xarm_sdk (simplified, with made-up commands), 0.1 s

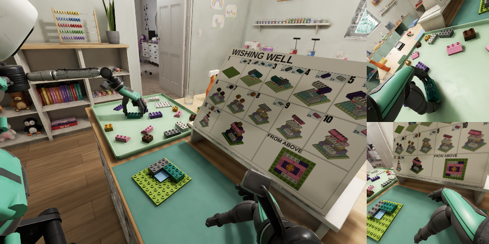R 462 -292 64, 0 70 -72, 100 0 0, 96, tips 15 -12 123, 21 106 124, 4 106 125, -13 107 122, -28 104 102. L 577 314 25, 0 0 -100, -76 65 0, 58, tips 15 -9 124, 24 -82 126, 6 -82 125, -10 -40 66, -22 -39 60. Camera 222 -382 393, 62 62 -48, 72 -70 4
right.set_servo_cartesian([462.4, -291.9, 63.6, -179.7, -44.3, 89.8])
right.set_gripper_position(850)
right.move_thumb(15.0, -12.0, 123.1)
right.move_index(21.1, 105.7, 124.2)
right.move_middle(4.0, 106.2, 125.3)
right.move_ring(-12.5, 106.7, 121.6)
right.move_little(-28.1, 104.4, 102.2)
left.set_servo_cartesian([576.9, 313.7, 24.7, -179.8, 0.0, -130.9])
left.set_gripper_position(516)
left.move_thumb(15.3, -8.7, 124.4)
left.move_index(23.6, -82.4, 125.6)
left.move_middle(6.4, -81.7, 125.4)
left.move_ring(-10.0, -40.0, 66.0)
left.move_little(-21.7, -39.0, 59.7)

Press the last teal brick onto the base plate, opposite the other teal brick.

right.set_servo_cartesian([462.6, -291.5, 63.6, -179.7, -44.2, 89.8])
left.set_servo_cartesian([576.5, 314.2, 23.3, -179.9, 0.0, -131.0])
left.set_gripper_position(372)
left.move_thumb(15.3, -12.7, 124.4)
left.move_index(23.6, -77.0, 125.6)
left.move_middle(6.4, -77.0, 125.3)
left.move_ring(-9.8, -40.1, 66.2)
left.move_little(-21.2, -39.0, 60.4)
